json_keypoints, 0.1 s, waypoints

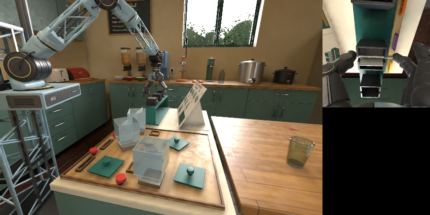R 687 335 171, -1 2 -100, -96 29 2, 88, tips 0 -60 176, 30 94 177, 0 51 178, -30 106 172. Base. Camera 651 -780 394, 7 96 -28, 100 -7 1
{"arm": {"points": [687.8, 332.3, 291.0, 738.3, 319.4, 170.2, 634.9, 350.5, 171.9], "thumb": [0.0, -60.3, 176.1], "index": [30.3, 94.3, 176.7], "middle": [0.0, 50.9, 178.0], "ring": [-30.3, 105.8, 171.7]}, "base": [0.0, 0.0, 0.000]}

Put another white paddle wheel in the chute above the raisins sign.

{"arm": {"points": [687.5, 332.2, 286.3, 731.3, 321.4, 165.6, 641.4, 348.4, 167.1], "thumb": [0.0, -50.9, 176.2], "index": [30.3, 94.2, 176.8], "middle": [0.0, 38.3, 177.1], "ring": [-30.3, 107.8, 170.8]}, "base": [0.3, 0.0, 0.000]}
